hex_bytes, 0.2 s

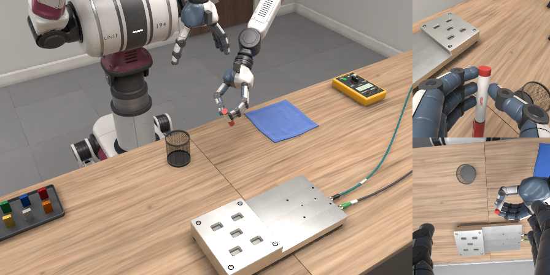R -22 511 1014, 0 100 0, 86 0 51, 126, tips 0 -75 145, 23 74 147, 0 74 147, -23 74 147. L 60 704 1006, -31 61 -73, -93 -3 37, 11, tips 0 17 144, 23 -12 146, 0 -12 146, -23 -12 146. Camera 920, -1 62 78, 100 1 0

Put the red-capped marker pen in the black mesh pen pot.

8008008008008008000008008008008008008008008008008008008008749468256F09258A3FFF800800800800800800800800800800800800
